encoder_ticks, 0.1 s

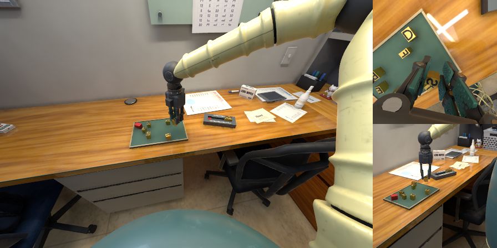R joints 133 15 55 108 127 62 108, 637 69 102, 1 0 -100, -62 -78 -1, 25. Torso joints 425. Camera 133 3 511, 74 2 -67, 3 -100 0
3564,2222,2670,3276,3498,2755,3282,25,425

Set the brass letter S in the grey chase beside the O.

3530,2291,2694,3280,3449,2804,3025,0,425
